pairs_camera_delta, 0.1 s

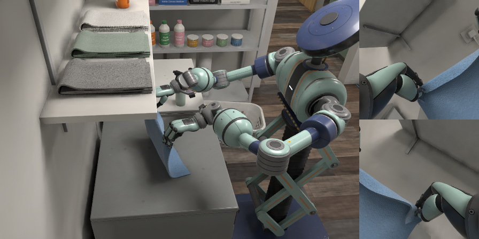R -130 -45 1407, -50 77 38, -79 -23 -57, 0, tips 15 41 124, 22 55 127, 5 45 122, -13 47 122. L -44 89 1241, -50 78 38, 79 23 57, 0, tips 22 -44 123, 24 -59 127, 5 -49 124, -12 -47 122. Camera 1036, 2 -78 -62

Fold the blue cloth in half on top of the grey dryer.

R: position x=-22 y=+21 z=+7 rotation rx=+2.2 ry=+3.7 rz=-4.5 thumb thumb_x=+5 thumb_y=+32 thumb_z=-17 index index_x=-4 index_y=-26 index_z=-12 middle middle_x=+0 middle_y=-3 middle_z=-2 ring ring_x=+0 ring_y=+0 ring_z=+0 | L: position x=-21 y=+21 z=+7 rotation rx=+2.7 ry=+3.9 rz=-4.8 thumb thumb_x=-3 thumb_y=-28 thumb_z=-16 index index_x=-5 index_y=+24 index_z=-11 middle middle_x=+0 middle_y=+7 middle_z=-4 ring ring_x=+0 ring_y=+0 ring_z=+0
